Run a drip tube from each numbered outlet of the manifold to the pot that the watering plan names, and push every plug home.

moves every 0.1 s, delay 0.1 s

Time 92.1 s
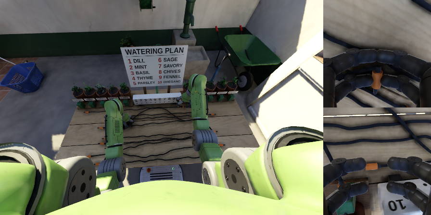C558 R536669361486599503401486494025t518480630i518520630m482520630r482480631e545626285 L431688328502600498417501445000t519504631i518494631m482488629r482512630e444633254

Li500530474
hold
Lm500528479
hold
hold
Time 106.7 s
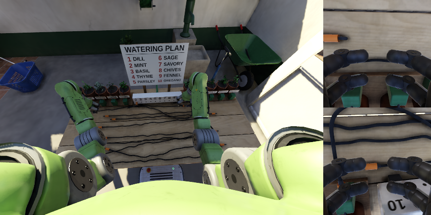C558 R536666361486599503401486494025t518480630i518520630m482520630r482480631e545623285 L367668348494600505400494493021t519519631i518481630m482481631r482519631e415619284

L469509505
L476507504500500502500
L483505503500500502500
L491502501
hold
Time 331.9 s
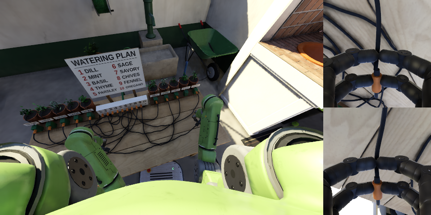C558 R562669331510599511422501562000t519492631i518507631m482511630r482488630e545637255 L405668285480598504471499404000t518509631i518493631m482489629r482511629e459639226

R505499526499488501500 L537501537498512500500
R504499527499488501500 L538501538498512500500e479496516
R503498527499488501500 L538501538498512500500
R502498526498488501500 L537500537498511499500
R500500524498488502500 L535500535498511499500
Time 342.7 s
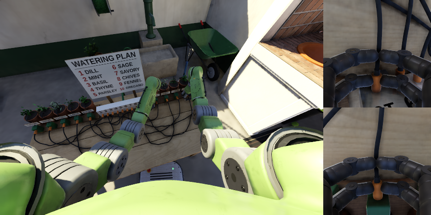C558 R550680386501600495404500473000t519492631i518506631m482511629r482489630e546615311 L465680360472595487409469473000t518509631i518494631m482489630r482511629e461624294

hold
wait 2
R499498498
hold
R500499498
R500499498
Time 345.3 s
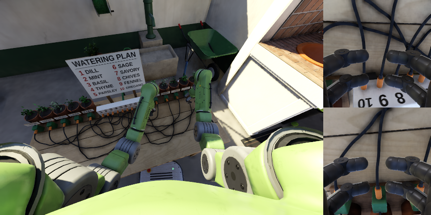C558 R554669373499600506403501477020t519482631i518518631m482518631r482482631e548625295 L466668347478597504408480467020t518518630i518482630m482482631r482518630e457631276

L500501500
hold
R500498497
R499498497 L499499496
hold
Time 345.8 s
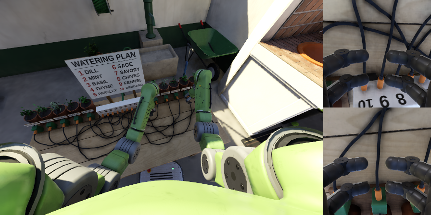C558 R553669372499600505403500477020t519482631i518518631m482518631r482482631e548625294 L466669346477597503408479467020t518518630i518482630m482482631r482518630e457631274

hold
hold
R501498489501502500500t500496500i500504500m500504500r500495500e500509492 L494499491501500499500t500505500i500495500m500495500r500505500
R502496478502503500500t500490500i500510500m500510500r500490500 L488499482503499498500t500511500i500489500m500490500r500510500
R502496465503505500500t500486501i500515502m500515502r500485502 L482498472504498498500t500515502i500485503m500485503r500515503e486506469
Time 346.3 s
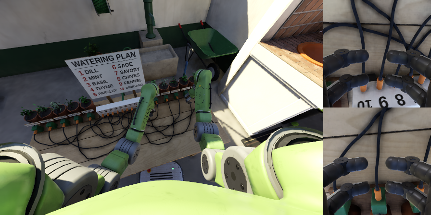C558 R553669370499600506403500478021t519481631i518519631m482519631r482481631e548626292 L465669344478597503408480467022t518519631i518481630m482481631r482519630e456632272

R503494459503506500500t500485507i500518510m500518510r500482510 L478496467504497497500t500515508i500482511m500482511r500518511
R503495454503507501500t500483514i500518515m500518515r500482515 L476496464505497497500t500515515i500486514m500486514r500514514
R503497453503507501500t500482513i500514511m500514511r500486511 L475498464505498497500t500517513i500485511m500485511r500515511
R504497453504508501500t500486508i500514507m500514507r500486507 L474497464505498497500t500515507i500485506m500486506r500515506
R505497452503507500500 L473498464504497497500t500510502i500489503
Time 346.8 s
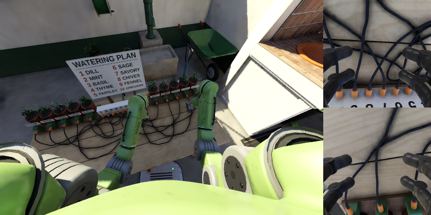C558 R556668349499599513401501490075t519454645i518545645m482545645r482455645e547635268 L454668328483598512408489462074t519546646i518456645m482456645r482544645e447638249

R504498452503507500500m500506501r500494501 L474499462504497497500
R503498453503507500500t500497500i500502500m500502500 L475499462504497497500
R503498457503507501500 L477499465504497497500m500499500
R503498462502506500500 L479499470504497498500
R502499470501505500500 L483500477503498499500
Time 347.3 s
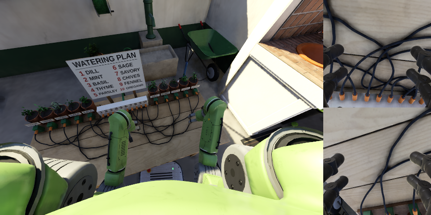C558 R558666326500598520400500502089t519447647i518553647m482553647r482447647e543638244 L441667310489597520410499457090t519553646i518447647m482448647r482553646e445639226

R502500478501503500500 L488500483502499499500
R501500488 L494500491
R501500496500501500500 L498500497
hold
hold
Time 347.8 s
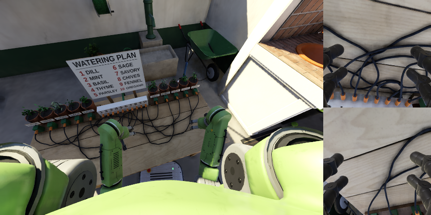C558 R558666319501598522400500507090t519447647i518553647m482553647r482447647e541637238 L437667304490597522410501456090t519553646i518447647m482448647r482553646e447638220

hold
hold
R500500500 L500500500
R500501502 L499500502
hold
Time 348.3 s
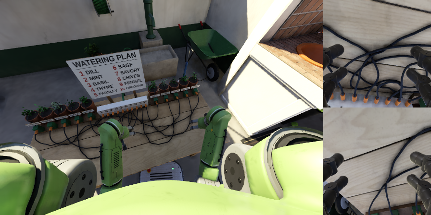C558 R558666319501598522400500507090t519447647i518553647m482553647r482447647e542638238 L437667304490597522410501456090t519553646i518447647m482448647r482553646e447638221

L500500501
hold
hold
Re500505502 L502499506499501500500t500495500i500504500m500504500r500495500e499508513
L504499514498501499500t500494500i500505500m500505500r500494500
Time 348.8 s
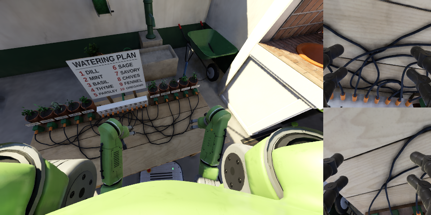C558 R558666319501598522400500507090t519447647i518553647m482553647r482447647e542638239 L437667305490597522410500456089t519552646i518447647m482448646r482552646e447639223

L505500523496502498500t500495500i500505500m500505500
L506501528495503498500i500505500m500505500r500494500
L507502531495504498500t500499500i500505500m500505499r500494498
L507503532495504498500t500499500i500505499m500505498r500494497
L505505532495504498500t500497500i500505496m500505495r500494493
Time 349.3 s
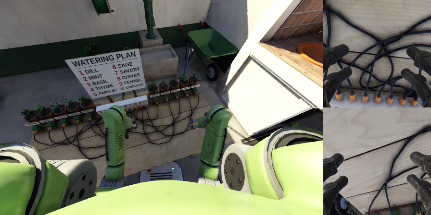C558 R558665319501598522400500507090t519447647i518553647m482553647r482447647e542638239 L441667319494599514408500461076t519547646i518455646m482456646r482542645e446639242

L504506532495504498500i500506493m500505493r500495493
L503507532496504498500t500496498i500505493m500505493r500496493
L502507531496503497500t500495495i500505493m500505493r500496493
L501507531495503497500t500495493i500504493m500505493r500495493
L501507531495503498500t500495493i500504493m500504493r500495494
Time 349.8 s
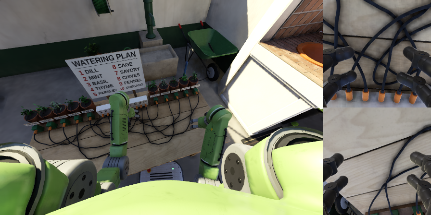C558 R558665319501598522400500507090t519447647i518553647m482553647r482447647e542638239 L442671334498600505406500466062t519541643i518464637m482464636r482535635e445638258

L500508528496503499500t500495494i500504495m500504496r500495497
L499509523497503499500t500496494i500505497m500504498r500496499
L499507517498502499500t500496494i500505498m500505499r500495500
L499505512498501499500t500496495i500504499r500495500
Lt500496497i500505500m500505500r500495500
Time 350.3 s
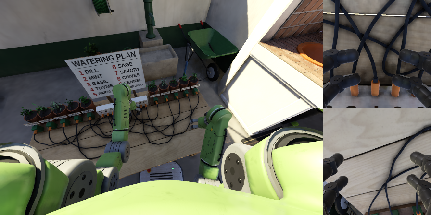C558 R558665319501598522400500507090t519447647i518553647m482553647r482447647e542638238 L442675347501600497404500471046t519533632i518471631m482472631r482527631e445634275

L500500501t500496499i500505500m500505500r500495500
L500499499t500496499i500505500m500505500r500495500
Li500505500m500505500r500495500
Lt500494500i500505500m500505500r500495500
Li500505500m500505500r500495500
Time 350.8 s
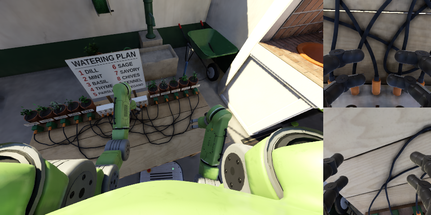C558 R558665319501598522400500507090t519447647i518553647m482553647r482447647e542638238 L442676348501600497404500471035t518528630i518477631m482478631r482521631e445634276

Lt500495500i500505500m500505500r500495500
Lt500496500i500505500m500505500r500495500
Lt500495500i500505500m500505500r500495500
Lt500495500i500505500m500505500r500495500
Lt500495500i500505500m500505500r500495500
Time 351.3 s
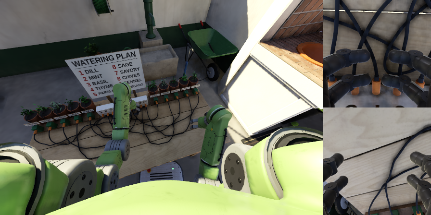C558 R558665319501598522400500507090t519447647i518553647m482553647r482447647e542638238 L442676348501600497404500471018t518519631i518485631m482486631r482513631e445634275

Lt500495500i500505500m500505500r500497500
Lt500495500i500504500
Lt500495500
Lt500495500
Lt500499499i500503499m500503499r500497499
